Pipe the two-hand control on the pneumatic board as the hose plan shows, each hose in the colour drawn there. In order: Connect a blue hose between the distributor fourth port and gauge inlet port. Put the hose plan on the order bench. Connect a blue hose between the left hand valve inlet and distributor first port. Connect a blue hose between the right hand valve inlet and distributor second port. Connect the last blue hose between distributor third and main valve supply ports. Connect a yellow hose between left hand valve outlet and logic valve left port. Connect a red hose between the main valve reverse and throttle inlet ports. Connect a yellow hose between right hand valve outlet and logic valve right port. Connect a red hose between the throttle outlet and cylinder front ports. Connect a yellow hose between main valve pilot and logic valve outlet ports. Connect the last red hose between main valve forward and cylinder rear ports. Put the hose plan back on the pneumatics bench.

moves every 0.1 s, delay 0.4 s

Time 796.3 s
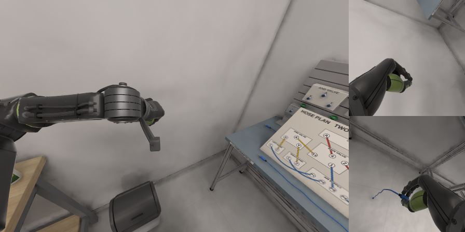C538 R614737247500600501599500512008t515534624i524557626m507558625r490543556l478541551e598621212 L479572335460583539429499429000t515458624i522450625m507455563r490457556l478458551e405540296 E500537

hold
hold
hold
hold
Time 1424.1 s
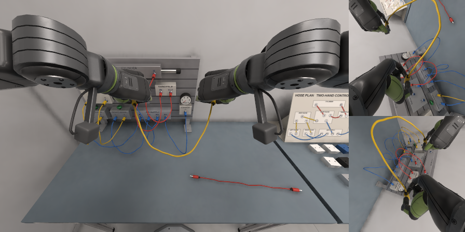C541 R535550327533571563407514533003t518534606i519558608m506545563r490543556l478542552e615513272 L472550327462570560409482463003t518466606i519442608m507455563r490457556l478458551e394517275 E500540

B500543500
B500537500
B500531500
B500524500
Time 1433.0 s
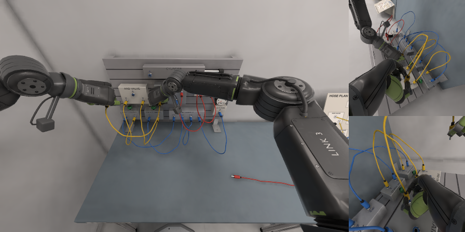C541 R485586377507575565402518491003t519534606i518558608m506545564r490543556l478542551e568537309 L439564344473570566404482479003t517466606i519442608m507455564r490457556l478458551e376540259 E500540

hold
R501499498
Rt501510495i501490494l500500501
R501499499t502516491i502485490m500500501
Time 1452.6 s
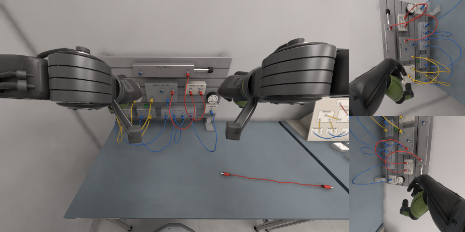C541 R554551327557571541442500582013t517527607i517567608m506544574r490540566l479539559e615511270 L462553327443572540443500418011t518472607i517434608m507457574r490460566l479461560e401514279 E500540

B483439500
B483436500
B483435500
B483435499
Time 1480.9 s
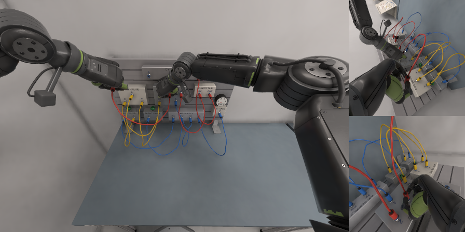C541 R498574377520572567404529497002t519534607i519557608m506545563r489543556l478542551e573526305 L450548345471570565404479480003t517467606i518442608m507455564r490457557l479459552e384527266 E500540

Rt501513492i502485490l501500501
R500499496t501515491
R500498497t503517490i502483488
Ri503482487
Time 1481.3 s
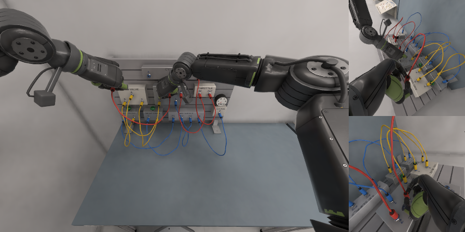C541 R498574376520572567404529497002t516534606i522557609m506546562r490543555l478542550e574525304 L450548345471570565404479480003t517467606i518442608m507455564r490457557l479459552e383527266 E500540

hold
R500498497
hold
R500498496
hold
R500498495
hold
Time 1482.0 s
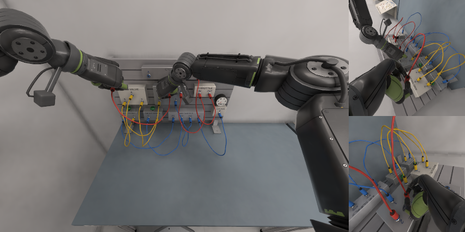C541 R498574376520572567404529497002t514534606i519558609m506545563r490543555l478542551e574525304 L450548345471570565404479480003t517467606i518442608m507455564r490457557l479459552e383527266 E500540

Rt505517490
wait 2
R500498496t503509495i502490494
Rt499500500i500499500
Rt499498500i499502500
Rt499495501i499505500
R501499498t501493499i499509498m500499503r500499502l500499501
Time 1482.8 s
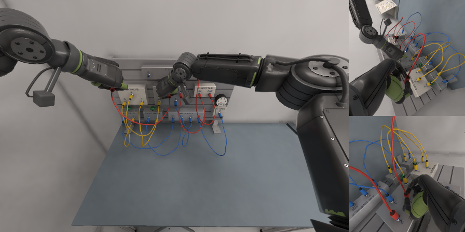C541 R498574375520572567404529497002t514534606i519558609m506545563r490543555l478542551e574525304 L450548345471570565404479480003t517467606i518442608m507455564r490457557l479459552e383527265 E500540

Rt502494500i499507499m500499507r500498506l501497503
Rt503499499i499503499m500498507r500499504l500499504
Rm500500506r500497504l501498506
Rm500500505r500499505
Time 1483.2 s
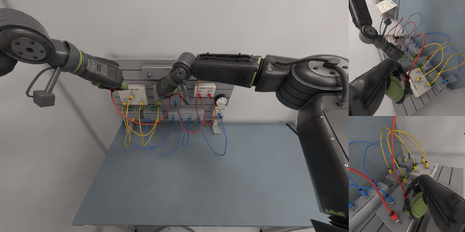C541 R498574375520572567404529497005t514532607i519560609m506545563r490543555l478542551e574525304 L450548345471570565404479480003t517467606i518442608m507455564r490457557l479459552e383527266 E500540

Rt501501500l501499504
Rl500500502
Rm500500501r500500502
R501496498l500500501
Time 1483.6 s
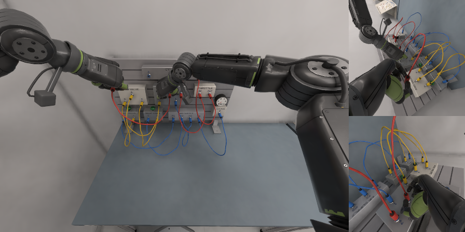C541 R498574375520572567404529497011t517528606i518566608m506543571r490540561l479540556e574525304 L450548345471570565404479480003t517467606i518442608m507455564r490457557l479459552e383527266 E500540

R499491496
R497485493
R496480490
R500480485501501501500
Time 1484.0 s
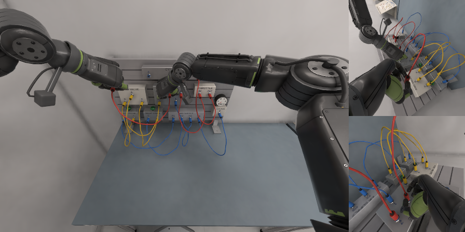C541 R498574375520572567404529497010t517529606i518565608m506543574r490540565l479539559e574525305 L450548345471570565404479480003t517467606i518442608m507455564r490457557l479459552e383527266 E500540

R507484478502503502500e513484490
R513488474502504503500
R514488473502504504500
R514488473501505503500 L504499501
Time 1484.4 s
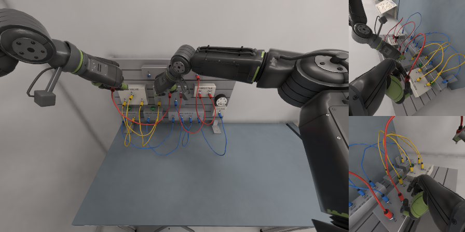C541 R496567372520572567404529497010t517529606i518565608m506543574r490540566l479539560e573523303 L450548345471570565404479480003t517467606i518442608m507455564r490457557l479459552e383527266 E500540

R513488473501505503500e516486485 L508500504500502500500
R513489473502504503500 L513500508500504500500
R515490473502504503500 L517500512500505500500
R517490475501504502500 L521500514500505500500
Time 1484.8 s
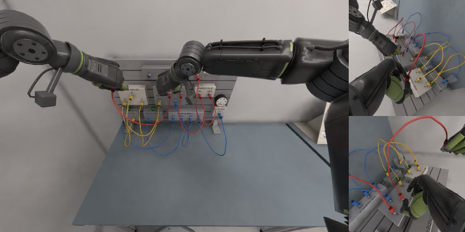C541 R501562362520570568403524504010t517529606i518565608m506543574r490540566l479539560e581516299 L450548345471570565404479480003t517467606i518442608m507455564r490457557l479459552e383527266 E500540

R520491476500505502500 L524501516500506500500
R521492477500505502500 L525501516501506501500
R521491477500504502500e520495482 L525500516501506500500
R521491477500504502500 L523500518500506500500
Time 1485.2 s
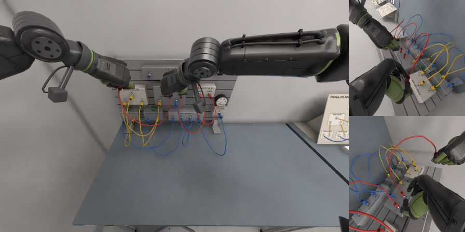C541 R507558351522569569403520510010t517529606i518565608m506543574r490540566l479539560e589511292 L456549350475570567403479485003t517467606i518442608m507455564r490457557l479459552e386526270 E500540

R521492477500504502500 L521501520499505500500
R519492478500504502500 L518502522499503500500e520497519
R518493480500504501500 L515502521499502500500
R515494484500503501500 L511501517499502500500
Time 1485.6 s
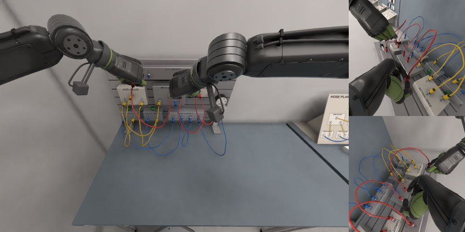C541 R515554341524570567403517517010t517529606i518565608m506543574r490540566l479539560e598509285 L466549357480570569403478494003t517467606i518442608m507455564r490457557l479459552e393524279 E500540

R511496488500502501500 L508501512t499497499
R506497492 L504500507
hold
L500498499
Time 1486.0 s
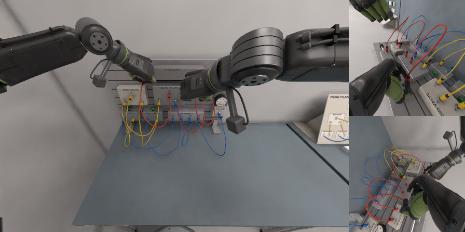C541 R523552333526570566404514522010t517529606i518565608m506543574r490540566l479539560e606509277 L473551367483572568402478499003t517467606i518442608m507455564r490457557l479459552e401524287 E500540

hold
hold
hold
hold
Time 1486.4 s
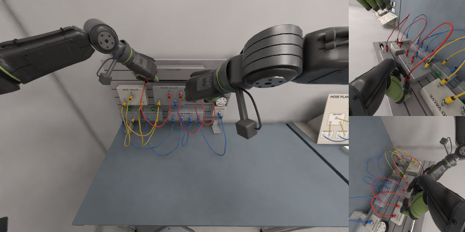C541 R525551330526571566404513523010t517529606i518565608m506543574r490540566l479539560e609509274 L475551370484572568402478500003t517467607i518442608m507455564r490457557l479459552e404524290 E500540

R499499498
hold
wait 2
L500499499499500500500
L500499501
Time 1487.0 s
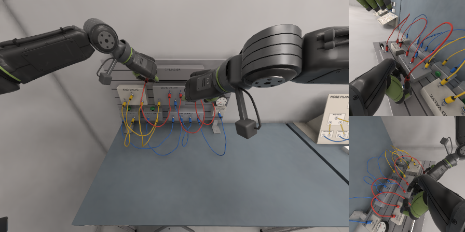C541 R525551330526571566404513523010t517529606i518565608m506543574r490540566l479539560e609509275 L475551370484572568402478500003t517467607i518442608m507455564r490457557l479459552e404524290 E500540

L501500503499501500500
L501500504498501500500
L500500504498501500500
L500499505
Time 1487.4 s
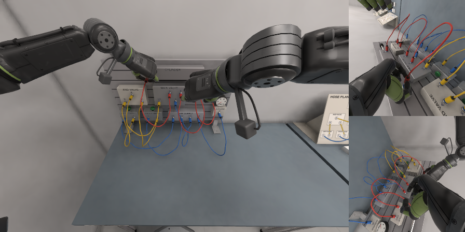C541 R525551330526571566404514523010t517529606i518565608m506543574r490540566l479539560e608509275 L475551370484572567402478500003t517467607i518442608m507455564r490457557l479459552e404524290 E500540

L501499504499501500500
L501499502
L500499501
L500499502500500500500
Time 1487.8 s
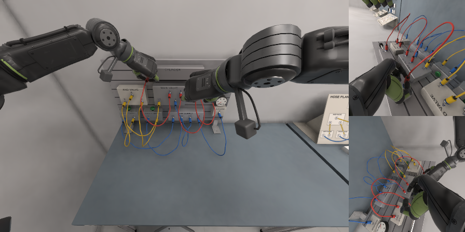C541 R525551330526571566404513523010t517529606i518565608m506543574r490540566l479539560e608509275 L475552372485574566402478502003t517467607i518442608m507455564r490457557l479459552e406525291 E500540

Lt501497498i501506497
L500499499t501495498m500500499l500499499
Li502507496
Li501507496
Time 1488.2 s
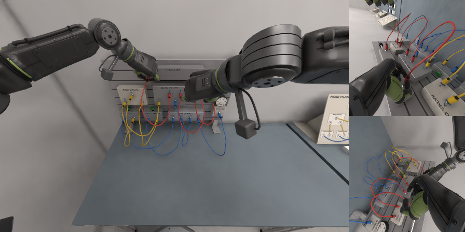C541 R525551330526571566404513523010t517529606i518565608m506543574r490540566l479539560e608509275 L475552374485575565402478503003t517467607i518442608m507455564r490457557l479459552e407525293 E500540

hold
Lt500494497
hold
Lt500495498i501506497r500499499
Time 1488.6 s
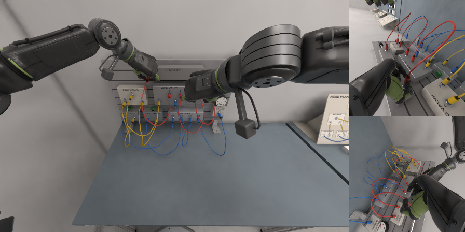C541 R525551331526571566404513523010t517529606i518565608m506543574r490540566l479539560e608509275 L475552374485575565402478503003t518467606i519442608m507455563r490457556l478458551e407525293 E500540

L499499499t500497499i501505498
L499499499499501500500
L499499500t500497498r500500501
L500499501500501500500
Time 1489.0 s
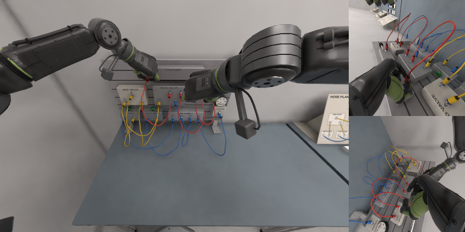C541 R525551330526571566404513523010t517529606i518565608m506543574r490540566l479539560e608509275 L475552374485575565402478503003t518467606i518442608m507455563r490457556l478458551e407525293 E500540

L500499501
L501499501
L501499502
L501499502
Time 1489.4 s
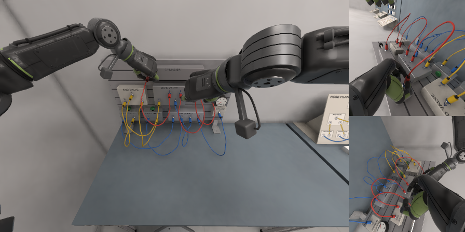C541 R525551330526571566404514523010t517529606i518565608m506543574r490540566l479539560e608509275 L475552374486575564402478504003t518467607i518443608m507455563r490457556l478458551e408526293 E500540

L500499502t499496498i501506497
L500499503t499495497i501507496r500500499
L500499499t499493497i501508496
Li502508495
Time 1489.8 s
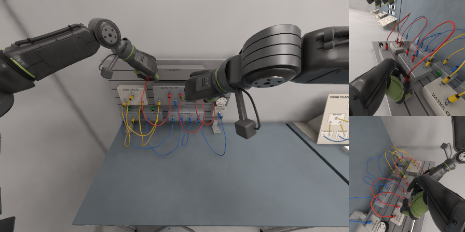C541 R525551330526570566404513523010t517529606i518565608m506543574r490540566l479539560e609509275 L475551375486575565402478504003t518467606i519443608m507455563r490457557l478458551e408526294 E500540

hold
hold
hold
hold
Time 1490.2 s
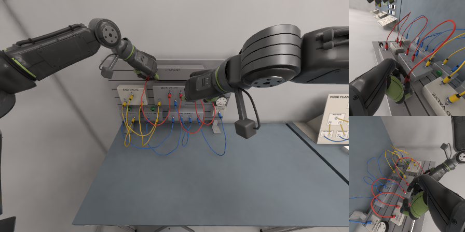C541 R525551331526571566404513523010t517529606i518565608m506543574r490540566l479539560e608509275 L475551376486575565402478504003t518467607i518443608m507455563r490457556l478458551e408526294 E500540

Lt500494497i500507496
Li501507496
L501499499t500493496i501508495
L501499501t501492496
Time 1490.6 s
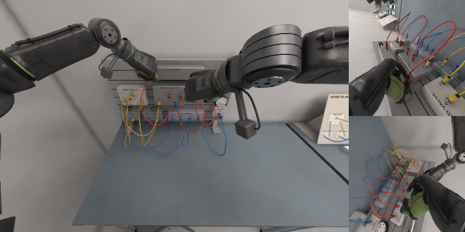C541 R525551330526571566404514523010t517529606i518565608m506543574r490540566l479539560e609509274 L475551375486575565402478504003t517467607i519443608m507455563r490457556l478458551e408526293 E500540

L501499502
L500499503t500491495i502510494
L500499503t500489494i502511493
L500499504t500487493i503513493
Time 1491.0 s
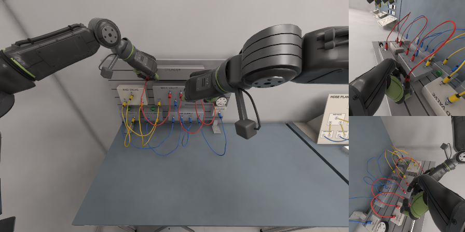C541 R525551330526571566404514523010t517529606i518565608m506543574r490540566l479539560e609509274 L475552375486575565402478504003t517467607i519443608m507455563r490457556l478458551e408526293 E500540

L500500504t500485492i503515491
L500500504t500483490i503516490
L499500505t500482489i504517489
L500500505
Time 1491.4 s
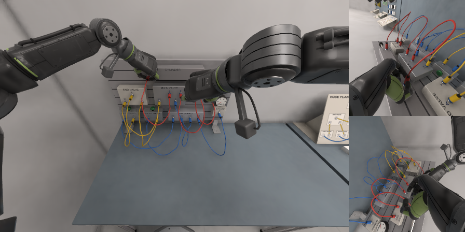C541 R525551331526570566404513523010t517529606i518565608m506543574r490540566l479539560e608509275 L475551376486575565402478504003t518467607i518443607m507455563r490457556l478458551e409526295 E500540

L500500506t500482490
L499500507
L499500508
L499500508
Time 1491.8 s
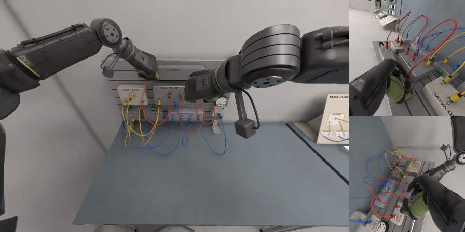C540 R525551331526570566404514523010t517529606i518565608m506543574r490540566l479539560e609509276 L475551377487575565402478505002t519467606i519443607m507455563r490457556l478458551e410526296 E500540

L499500507
L499500507
L499500508
hold
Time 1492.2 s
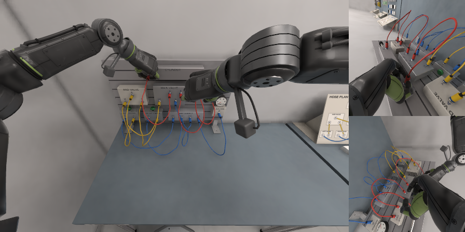C540 R525551331526570566404513523010t517529606i518565608m506543574r490540566l479539560e608509276 L475551378486575565402478505002t520467607i519443607m507455563r490457556l478458551e410527296 E500540

L499500508
L500500502
hold
Lt498482489
